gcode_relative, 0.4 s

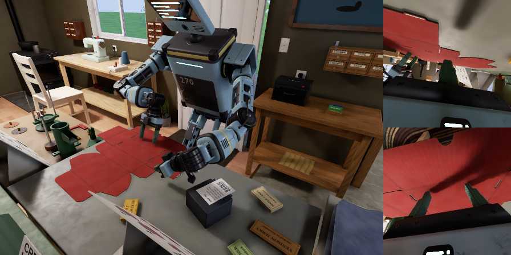R 454 -48 821, 37 0 -93, -1 100 0, 83. L 625 187 854, 1 -82 -58, 100 1 0, 0. Base. Camera 1112 695 1424, -72 -50 -48, -58 81 2

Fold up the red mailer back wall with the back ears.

T1 G91 G1 X-0.2 Y0.0 Z-4.1
